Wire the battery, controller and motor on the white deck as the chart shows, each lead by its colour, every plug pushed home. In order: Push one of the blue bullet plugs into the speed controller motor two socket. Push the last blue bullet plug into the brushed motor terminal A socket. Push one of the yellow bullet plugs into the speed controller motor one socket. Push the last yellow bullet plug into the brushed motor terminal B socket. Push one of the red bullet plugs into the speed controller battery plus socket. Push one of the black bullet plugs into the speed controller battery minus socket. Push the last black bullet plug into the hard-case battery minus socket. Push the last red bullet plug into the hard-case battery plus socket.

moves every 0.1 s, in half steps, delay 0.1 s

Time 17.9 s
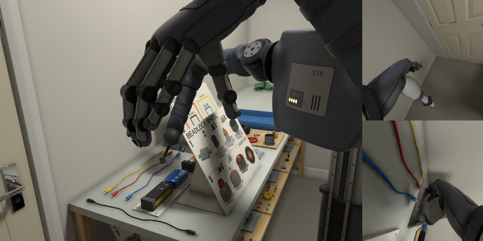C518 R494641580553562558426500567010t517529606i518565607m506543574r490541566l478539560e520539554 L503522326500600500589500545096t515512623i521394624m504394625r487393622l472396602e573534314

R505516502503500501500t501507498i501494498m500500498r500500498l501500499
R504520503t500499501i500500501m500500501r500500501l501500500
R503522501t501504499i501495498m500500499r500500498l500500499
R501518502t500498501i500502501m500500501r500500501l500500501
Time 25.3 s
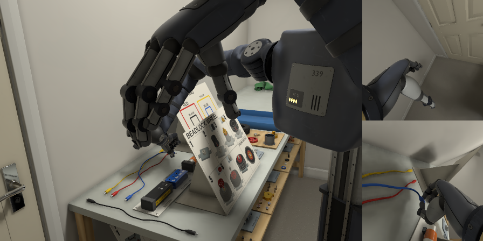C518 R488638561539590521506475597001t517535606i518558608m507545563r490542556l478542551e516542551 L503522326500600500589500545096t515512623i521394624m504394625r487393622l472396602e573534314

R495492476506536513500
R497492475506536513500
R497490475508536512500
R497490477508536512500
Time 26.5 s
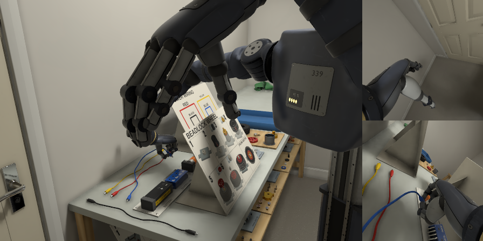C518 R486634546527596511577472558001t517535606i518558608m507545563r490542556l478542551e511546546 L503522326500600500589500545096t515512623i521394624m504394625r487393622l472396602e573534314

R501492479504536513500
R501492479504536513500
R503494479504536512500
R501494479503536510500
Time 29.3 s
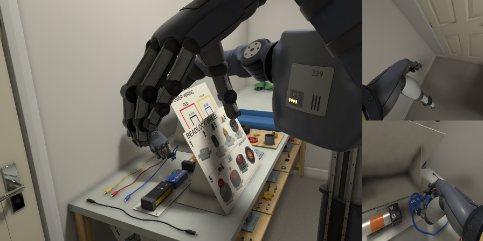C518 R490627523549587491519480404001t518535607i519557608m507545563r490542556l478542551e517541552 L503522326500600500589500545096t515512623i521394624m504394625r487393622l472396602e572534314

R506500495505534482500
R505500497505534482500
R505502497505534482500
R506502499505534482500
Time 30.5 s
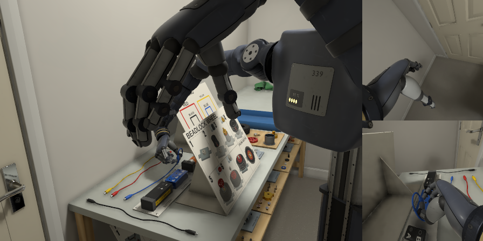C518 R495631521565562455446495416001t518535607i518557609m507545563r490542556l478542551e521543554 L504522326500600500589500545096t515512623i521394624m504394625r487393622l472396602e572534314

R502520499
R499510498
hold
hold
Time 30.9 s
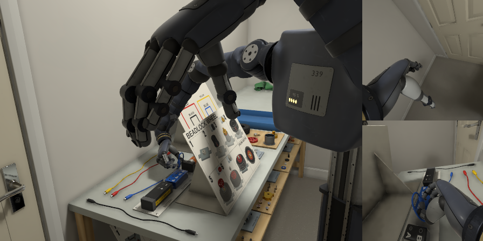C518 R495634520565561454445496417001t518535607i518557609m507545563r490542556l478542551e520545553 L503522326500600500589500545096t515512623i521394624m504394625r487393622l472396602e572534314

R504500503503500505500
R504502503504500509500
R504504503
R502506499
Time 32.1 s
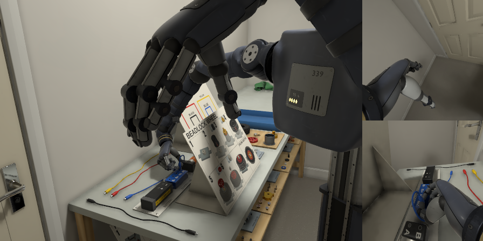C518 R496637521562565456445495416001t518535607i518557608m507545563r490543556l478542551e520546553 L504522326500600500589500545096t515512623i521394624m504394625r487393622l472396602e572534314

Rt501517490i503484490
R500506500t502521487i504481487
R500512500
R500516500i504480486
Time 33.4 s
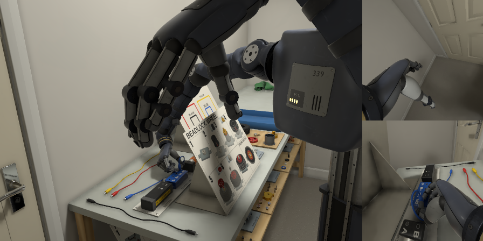C518 R495639521562565456445495417001t521535606i518557608m507545563r490543556l478542551e520548552 L504522325500600500589500545096t515512623i521394624m504394625r487393622l472396602e573534314

R504496498
R504496498
hold
hold
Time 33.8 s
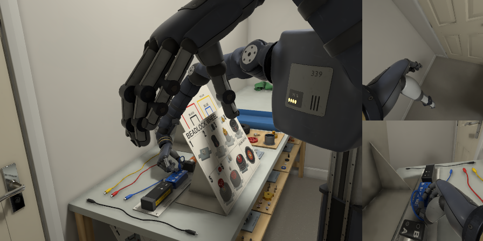C518 R495639521562565456445495417001t520535607i518557608m507545563r490543556l478542551e520547552 L503522326500600500589500545096t515512623i521394624m504394625r487393622l472396602e572534314

R504500498t500511494i502489494
R504502498t501500500i500499500
R500498500501498502500t500498500i500501500
R495492503t501497501i500503500
R487482506499498503500t500496500i499504500
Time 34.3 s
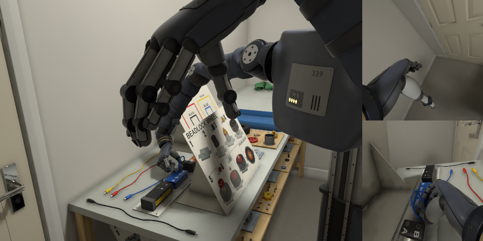C518 R495639521562565456446495416003t520534607i518558609m507545563r490543556l478542551e520547552 L503522326500600500589500545096t515512623i521394624m504394625r487393622l472396602e572534314

R482476509499498507500t499493500i499508499m500499503r500499502l500499501
R475474508497492517500t498495500m500499506r500499504l501497503
R468476507498488528500t498498499l500498505
R464480504496486533500t498500499m500500506r500499506
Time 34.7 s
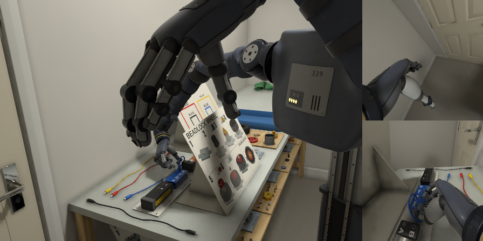C518 R492635523559569457449491415012t519528607i517565608m507544566r490542558l478540552e520545553 L503522326500600500589500545096t515512623i521394624m504394625r487393622l472396602e572534314

R464484500496484533500m500500506l500500502
R469490495496484533500r500499505l501500502
R470492493497484535500r500500502
R471494490497484535500r500500502
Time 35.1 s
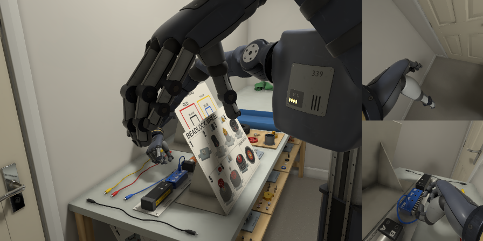C518 R484632523545581462462478410012t518528606i517566608m507543573r490540564l478539556e520543553 L503522326500600500589500545096t515512623i521394624m504394625r487393622l472396602e572534314

R471496490496484533500l500500502
R472498489496484533500
R473500486496484533500l500500502
R474500484496484533500
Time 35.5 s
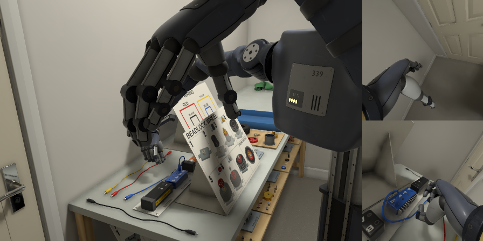C518 R477631521528589464480469407012t518528606i517566608m507544574r490540566l479539558e519543553 L503522326500600500589500545096t515512623i521394624m504394625r487393622l472396602e572534314

R475500481496484533500
R474500479497484535500
R474502479499484534500
R476502478498484532500
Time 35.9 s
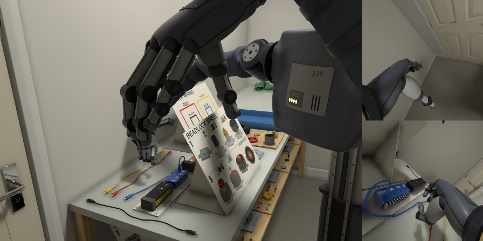C518 R470631517509593464500464407012t518528606i517566608m507544574r490540566l479539559e519543553 L503522326500600500589500545096t515512623i521394624m504394625r487393622l472396602e572534314

R477504476496482533500
R476504474496482533500
R476504474498482532500
R477504471498482532500
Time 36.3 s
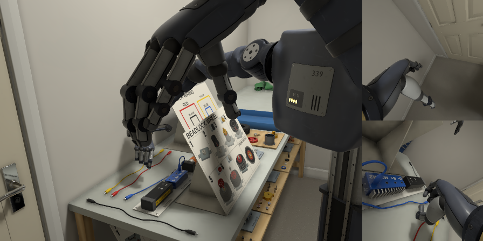C518 R463632512489592462524465409012t518528606i517566608m507544574r490540566l479539559e517545551 L503522326500600500589500545096t515512623i521394624m504394625r487393622l472396602e572534314

R479506470496482533500
R479506470496484533500
R478506469496482533500e490506489
R479508466498482532500
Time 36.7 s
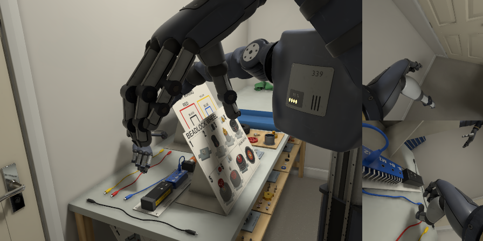C518 R458633505472586458543472414012t518528606i517566608m507544574r490540566l479539559e516547549 L503522326500600500589500545096t515512623i521394624m504394625r487393622l472396602e572534314

R479508466498482532500
R482510464495482531500
R481510462495480531500
R481512462497480530500
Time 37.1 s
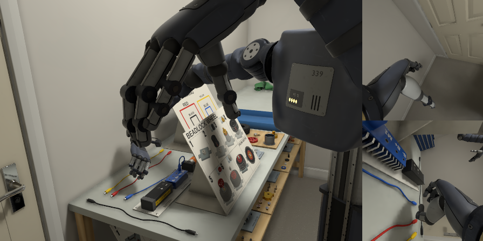C518 R453635498460578452558481421012t518528606i517566608m507544574r490540566l479539559e514549547 L503522326500600500589500545096t515512623i521394624m504394625r487393622l472396602e573534314

R482512464497482530500
R486516467496484529500
R489518474497484526500
R493516481498488519500
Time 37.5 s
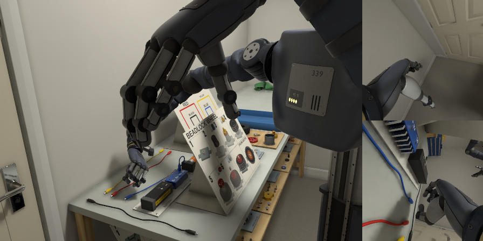C518 R449637490451567444572494431012t518528606i517566608m507544574r490540566l479539559e512554544 L503522326500600500589500545096t515512623i521394624m504394625r487393622l472396602e573534314

R497512490497494513500
R501508497498498505500
R500504500
hold
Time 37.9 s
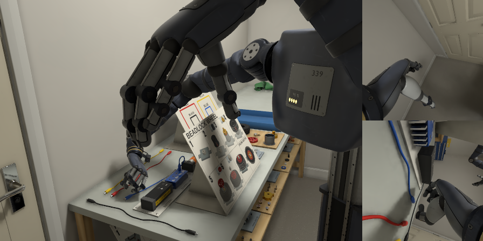C518 R448640487448561440576500435012t518528606i517566608m507544574r490540566l479539559e511557542 L503522326500600500589500545096t515512623i521394624m504394625r487393622l472396602e573534314

hold
hold
R499502498
R496508497
R496516496500498500500
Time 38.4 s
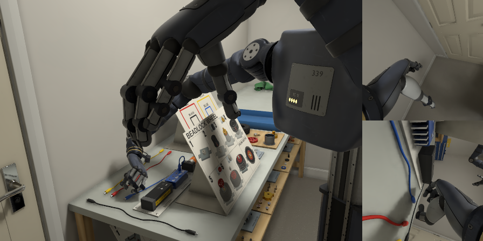C518 R448641487449561440576500435012t518528606i517566608m507544574r490540566l479539559e511558541 L503522326500600500589500545096t515512623i521394624m504394625r487393622l472396602e573534314

R495520498
R496522497
R497522499
R500520500
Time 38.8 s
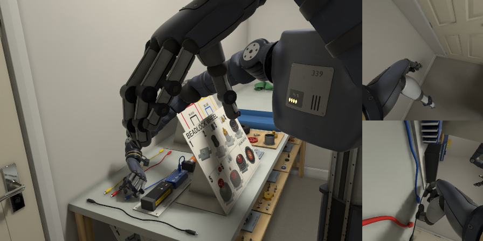C518 R447645486449561439577500436012t518528606i517566608m507544574r490540566l479539559e510561538 L503522326500600500589500545096t515512623i521394624m504394625r487393622l472396602e573534314

R501516502
R502510499
hold
hold
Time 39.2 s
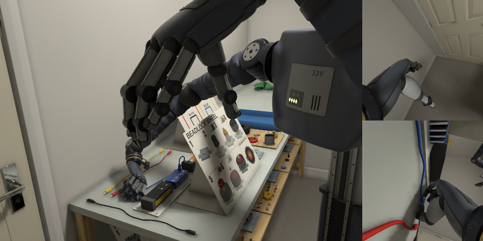C518 R447647487449561439577500436012t517528606i517566608m507544574r490540566l479539559e509564535 L503522326500600500589500545096t515512623i521394624m504394625r487393622l472396602e573534314

hold
Rt501505500i501495500
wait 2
Ri500495500
Ri500495500
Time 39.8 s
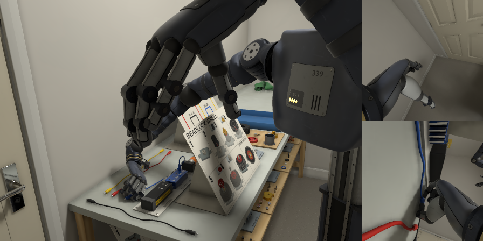C518 R447647486449561439577500436006t517532606i518563608m507544574r490540566l479539559e509564535 L504522326500600500589500545096t515512623i521394624m504394625r487393622l472396602e573534314

Rt500501500i500495500
Rt500502501i501495500
Rt500503501i501495500
Rt500500499i500498499
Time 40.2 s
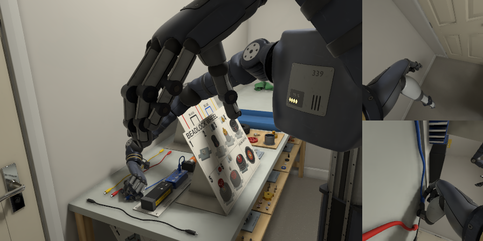C518 R447647486449561439577500436003t517533606i518558608m507544574r490540566l479539559e509564535 L504522326500600500589500545096t515512623i521394624m504394625r487393622l472396602e573534314

Rt501504497i501495497m500500499r500500498l500500499
Rt501508495i501492495m500500497r500500497l501500497
Rt501509496i502491495
R499502503t501510496i502490495m500500497r500500497
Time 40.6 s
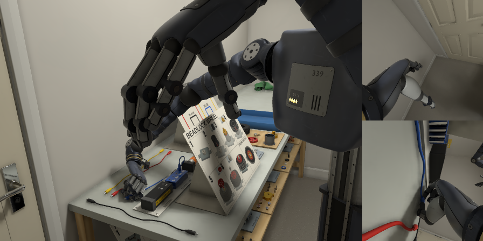C518 R447647486449561439577500436001t518534606i518557608m507544573r490540564l479539558e509564535 L504522326500600500589500545096t515512623i521394624m504394625r487393622l472396602e573534314

Rm500500497r500500497l501500498
Rm500500497l500500498
Rm500500497r500500497l500500498
Rm500500497l500500498
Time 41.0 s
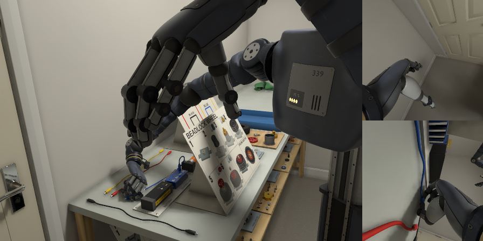C518 R447647486449561439577500436001t518535606i519557608m507544568r490540561l479539555e509564535 L504522326500600500589500545096t515512623i521394624m504394625r487393622l472396602e573534314

hold
Rm500500497r500501497l500501498
R501498502t501512494i502488493
R504488509502502495500t502515492i503485491m500501498
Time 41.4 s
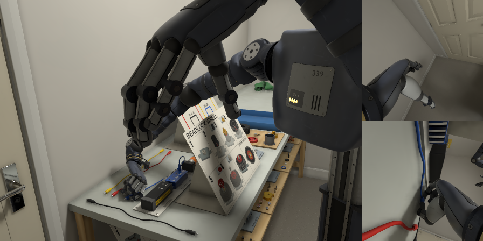C518 R447647487449561439577500436001t518535606i518557608m507544565r490541557l479540552e509564536 L504522326500600500589500545096t515512623i521394624m504394625r487393622l472396602e573534314

R509474518504504489500t502514492i503486491m500501498r499501499l500501499
R516464528507508479500t501509495i502490494l500501499
R522458536512512470500t501507497i502492496
R525458541513514467500r500501499l500501499
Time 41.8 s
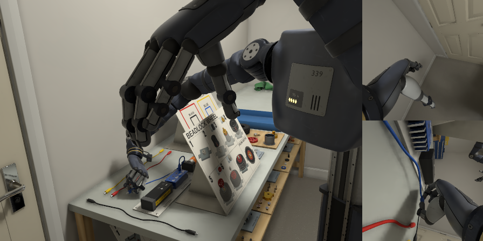C518 R451641492455571446572493431001t518535606i518557608m507545563r490542557l478541551e511556542 L503522326500600500589500545096t515512623i521394624m504394625r487393622l472396602e572534314

R528464542514512466500
R528468544514512464500r500501499
R528470542514514464500
R530472543514514466500
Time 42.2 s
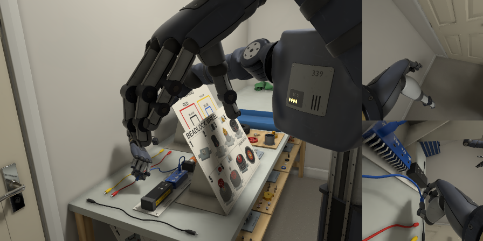C518 R457635501469584456563484424001t518535606i520557608m507545563r490542556l478542551e513549547 L503522326500600500589500545096t515512623i521394624m504394625r487393622l472396602e573534314

R532472542514514466500
R534474541514514466500
R533476539513512467500
R532478538514514466500
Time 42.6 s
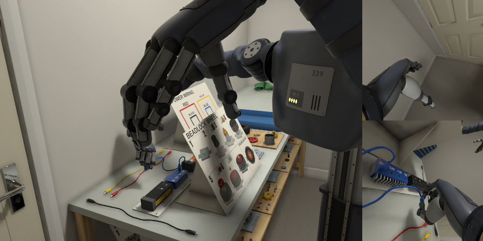C518 R464629510487594468550478416001t518535606i520557608m507545563r490543556l478542551e516542551 L503522326500600500589500545096t515512623i521394624m504394625r487393622l472396602e573534314

R534478537514514466500
R537480535514514466500
R537482535515514468500
R538484532515514468500
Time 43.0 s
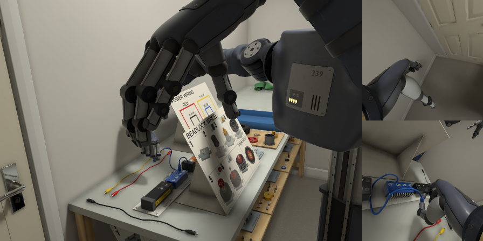C518 R473625519509597479535477409001t518535606i520557608m507545563r490543556l478542551e518538553 L503522326500600500589500545096t515512623i521394624m504394625r487393622l472396602e573534314

R540486531514514466500
R544492530514516466500
R544494530515516468500
R547494528515516468500
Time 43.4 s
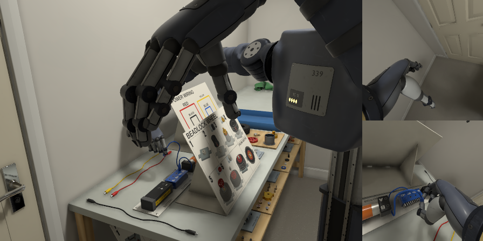C518 R484622527533594488517482403001t518535606i520557608m507545563r490543556l478542551e521535556 L503522326500600500589500545096t515512623i521394624m504394625r487393622l472396602e573534314

R548496525514516466500
R551500522514516466500
R554506518515516468500
R559518511514516471500
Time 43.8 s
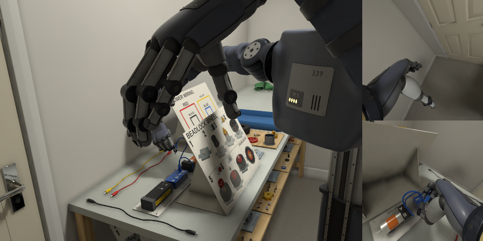C518 R494622531551585492503489401001t518535606i520557608m507545563r490543556l478542551e522534557 L503522326500600500589500545096t515512623i521394624m504394625r487393622l472396602e573534314

R562528507512514474500
R548536503508508485500
R530538498
R514530497
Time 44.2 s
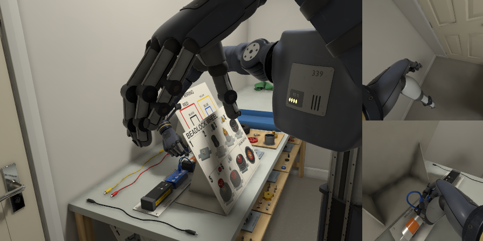C518 R505628532563577494494497400001t518535606i520557608m507545563r490543556l478542551e523534557 L504522326500600500589500545096t515512623i521394624m504394625r487393622l472396602e573534314

R504518498
R498508501500500500500
hold
hold
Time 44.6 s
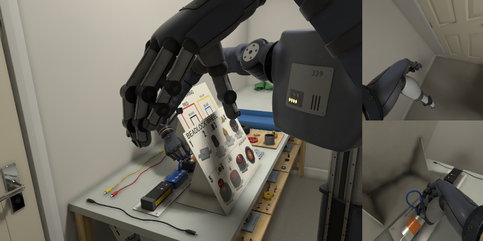C518 R506631532563577494494497400001t518535606i520557608m507545563r490543556l478542551e522536556 L503522326500600500589500545096t515512623i521394624m504394625r487393622l472396602e573534314

hold
R503502501
R504506503t500508496i500491495
R503508501
R500508500
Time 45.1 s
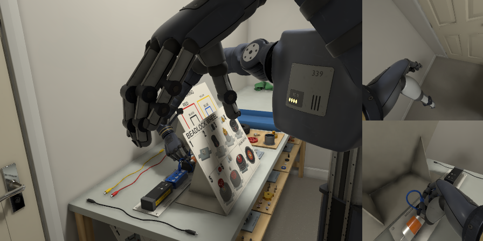C518 R507632532563577494494497400001t517534606i518557609m507545563r490543556l478542551e522537556 L503522326500600500589500545096t515512623i521394624m504394625r487393622l472396602e573534314

R498510501
R498510501t501509496i502490495
R500510500t501511495i502489494
R500512500t502513493i503487492
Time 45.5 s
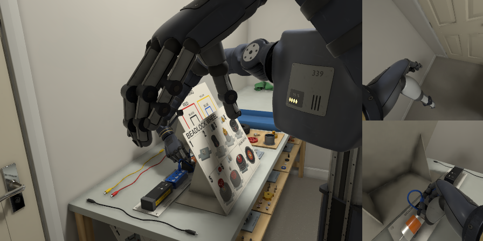C518 R507634533563577494494497400001t518534606i518557609m507545563r490543556l478542551e522538555 L504522326500600500589500545096t515512623i521394624m504394625r487393622l472396602e573534314

Rt501515492i503486491
Rt501516491i503484490
Rt502518490i504483489
hold
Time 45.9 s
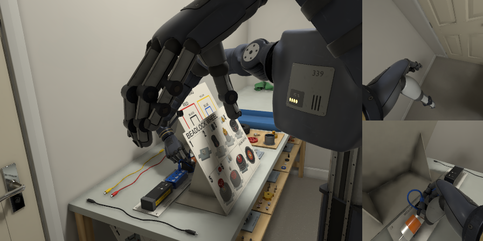C518 R506635533563577494494497400001t518534606i519557608m507545563r490543556l478542551e521539555 L504522326500600500589500545096t515512623i521394624m504394625r487393622l472396602e573534314

Rt501518490
hold
R500506500t501520489i504482488
R503512501t502521487i505480486
R504516500
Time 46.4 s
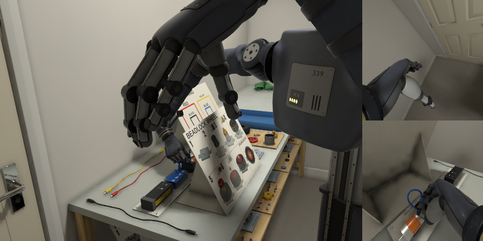C518 R506635533563577494494497400001t518534606i518557608m507545563r490543556l478542551e521539555 L504522326500600500589500545096t515512623i521394624m504394625r487393622l472396602e573534314

R504522500
R504522500
R504518500
hold
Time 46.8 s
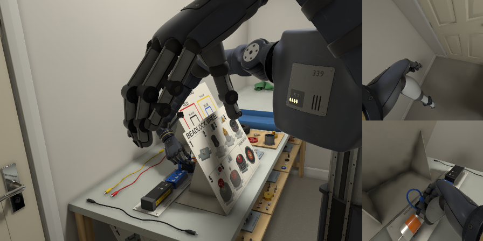C518 R507636532563578494494497400002t520534606i518557608m507545563r490543556l478542551e521540555 L504522325500600500589500545096t515512623i521394624m504394625r487393622l472396602e573534314

hold
hold
R503510501
R503502501
R503496501
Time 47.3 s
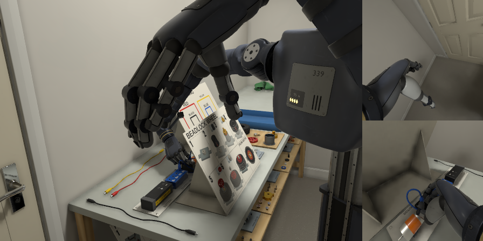C518 R507636532563578494494497400001t520534606i518557608m507545563r490543556l478542551e521540555 L504522325500600500589500545096t515512623i521394624m504394625r487393622l472396602e573534314

R504492500
hold
hold
R502496499
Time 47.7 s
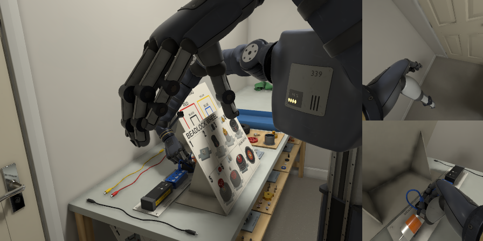C518 R507636533563577494494497400001t518535607i518557609m507545563r490543556l478542551e522539555 L503522326500600500589500545096t515512623i521394624m504394625r487393622l472396602e572534314

hold
Rt502521486i505479485
R502502499t501515491i503486490m500500503r500499502l500499501
R499504498t500504497i501499496m500499506r500499504l501498505
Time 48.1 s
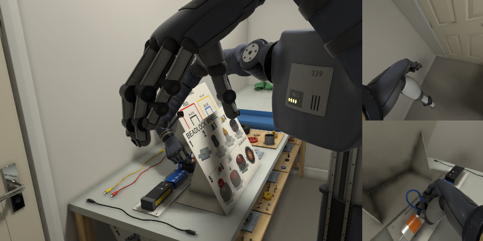C518 R507635533563577494494497400001t518535607i518557609m507545563r490543556l478542551e521539555 L503522326500600500589500545096t515512623i521394624m504394625r487393622l472396602e572534314

R496498500499500503500t499494499i499508498m499499510r500498508l500499506
R492486502497502504500t499492500i498510499m499499508r500499505l501498507
R484474504498502505500t499491501i498510500m500500506
R479468506498502505500t500496501i499507501m500500502r500500502l501499503
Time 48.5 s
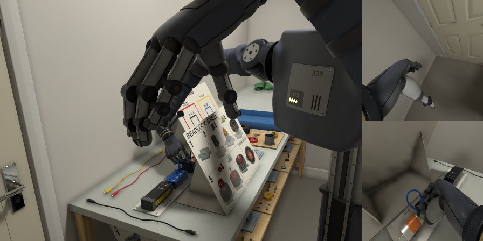C518 R506634533562578493494496400007t517531606i518562607m506543572r490541562l478540557e522538556 L503522326500600500589500545096t515512623i521394624m504394625r487393622l472396602e572534314

R472466512497494513500i499504500m500500501r500500502
R470470515495486518500t500501500i500501500r500500502
R476480514496476520500i500498500r500500502
R484488512494468519500i500497500
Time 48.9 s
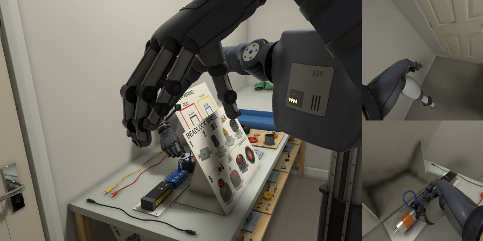C518 R500627536554584495501493400014t517527607i517569608m506543574r490541565l479539560e523534557 L503522326500600500589500545096t515512623i521394624m504394625r487393622l472396602e573534314

R487492511493464517500
R489494510495466516500
R490496507495466516500i500499500
R491496509494464514500
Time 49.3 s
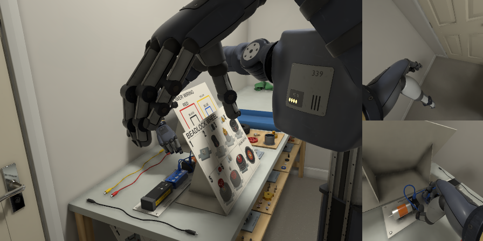C518 R497626538544590502524490403013t517527607i517567608m506543574r490540566l479539560e523534557 L503522326500600500589500545096t515512623i521394624m504394625r487393622l472396602e573534314

R491496509493462512500
R491496509493462512500
R492496511495464512500
R492498511495464512500
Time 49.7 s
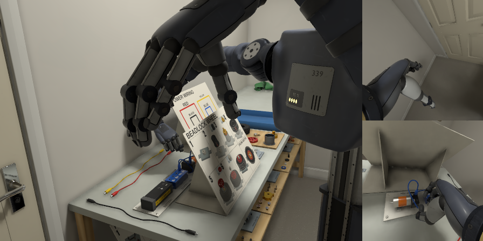C518 R494625540533594508550490414012t517528607i517566608m506543574r490540566l479539560e522534556 L503522326500600500589500545096t515512623i521394624m504394625r487393622l472396602e573534314

R492498511494462510500
R492498511494462510500
R494498510495462509500
R495498512495462507500
